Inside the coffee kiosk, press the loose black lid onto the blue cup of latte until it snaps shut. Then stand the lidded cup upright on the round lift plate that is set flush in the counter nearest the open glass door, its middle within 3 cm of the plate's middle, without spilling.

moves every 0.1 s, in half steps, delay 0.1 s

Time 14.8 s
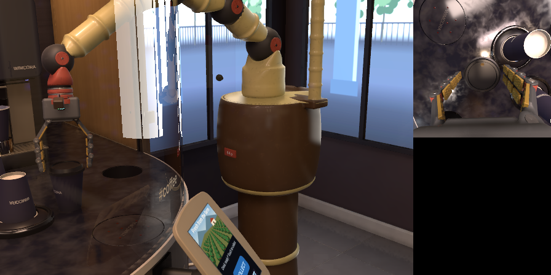C515 R406596547503598482403498474107e478480618

R502498504497500500506
R502498504487500496500
R502500504477500493500
R500500506473502491500
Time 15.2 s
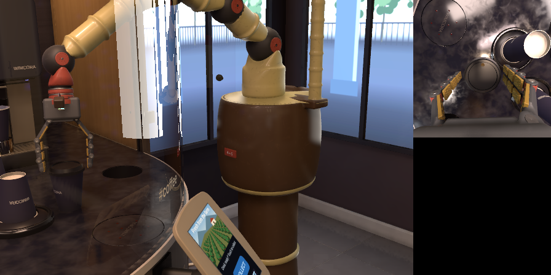C515 R406596547504597476403498474107e477480619

R499500507468502490505
R499500504466500490500
R500502506466500490500
R500500506466502490500
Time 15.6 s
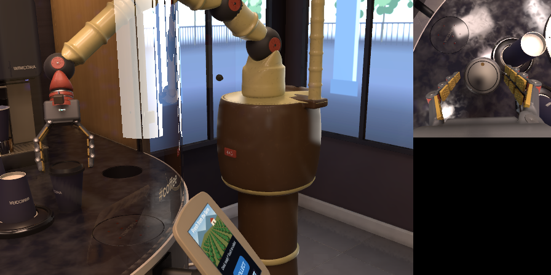C515 R406598547511589455403499475112e474479626

R499500504466502490500
R499500504466502490500
R502502504466502490503
R499500504469502493500
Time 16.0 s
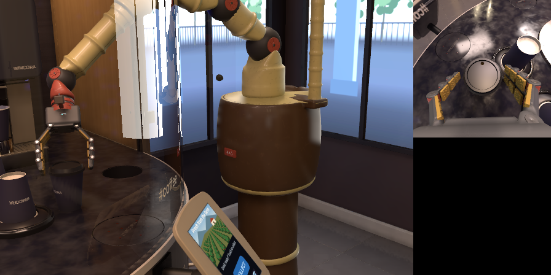C515 R406599548516574435403500477112e469483632

R499498504476500494500
R501496501486500498500
R503496500494500500496
R504496501
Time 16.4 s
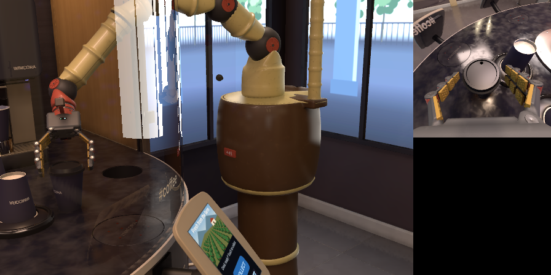C515 R405600548518564425403500477115e466487636

R501496501500500500471
hold
R501496501
hold
